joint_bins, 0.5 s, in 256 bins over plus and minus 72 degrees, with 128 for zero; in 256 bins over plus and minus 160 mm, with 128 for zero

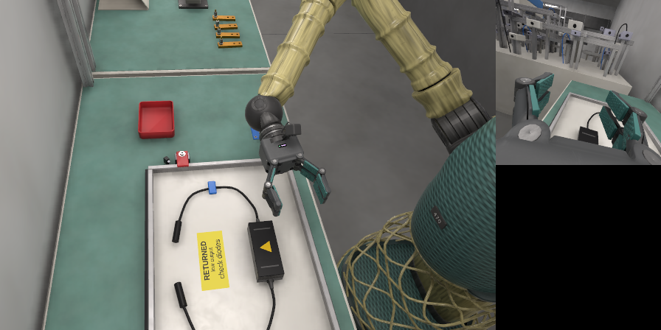R joints 136 42 44 115 40 -45 69, 632 23 187, -13 99 -11, 99 13 -7, 90. Torso joints 430. Camera 868 400 804, -18 -60 -78, -98 18 9

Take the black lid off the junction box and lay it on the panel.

144 106 103 122 106 136 143 205 128
